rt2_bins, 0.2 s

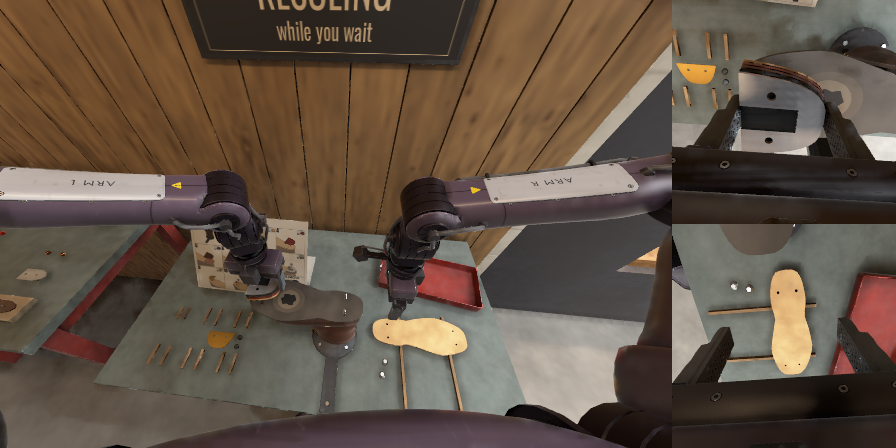R 366 -157 292, 0 0 -100, 99 -17 0, 95. L 418 148 289, 0 0 -100, -18 -98 0, 71. Base. Camera 136 -6 801, 67 -5 -74, -7 -100 0

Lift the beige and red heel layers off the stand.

0 128 166 131 127 128 128 34 138 167 125 128 128 128 114 128 128 128
